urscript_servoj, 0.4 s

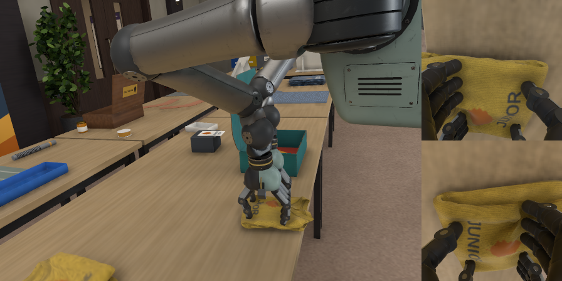R joints 85 32 -120 119 -53 -14 -31, 358 -95 32, -6 16 -98, -93 -37 0, 72, tips 0 -46 145, 23 44 147, 0 44 147, -23 44 147. L joints 87 7 -121 117 -56 -19 36, 323 -10 33, 1 -11 -99, 93 37 -3, 72, tips 0 46 145, 23 -44 147, 0 -44 147, -23 -44 147. Torso joints 774. Base. Camera -31 655 480, 58 -76 -30, -80 -59 -9
servoj([1.4849, 0.5581, -2.0945, 2.0789, -0.9324, -0.2503, -0.5425]) # right
rq_move(110) # right
set_thumb([0.000, -0.046, 0.145]) # right
set_index([0.023, 0.044, 0.147]) # right
set_middle([0.000, 0.044, 0.147]) # right
set_ring([-0.023, 0.044, 0.147]) # right
servoj([1.5156, 0.1306, -2.1198, 2.0387, -0.9794, -0.3296, 0.6306]) # left
rq_move(109) # left
set_thumb([0.000, 0.046, 0.145]) # left
set_index([0.023, -0.044, 0.147]) # left
set_middle([0.000, -0.044, 0.147]) # left
set_ring([-0.023, -0.044, 0.147]) # left
set_torso([0.774])
set_base([0.000, 0.000, 0.0000])

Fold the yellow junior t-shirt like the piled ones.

servoj([1.4794, 0.5591, -2.0966, 2.0747, -0.9275, -0.2547, -0.5478]) # right
rq_move(108) # right
set_index([0.023, 0.045, 0.146]) # right
set_middle([0.000, 0.045, 0.147]) # right
servoj([1.5114, 0.1331, -2.1230, 2.0370, -0.9750, -0.3354, 0.6249]) # left
rq_move(108) # left
set_base([0.000, 0.000, -0.0002])
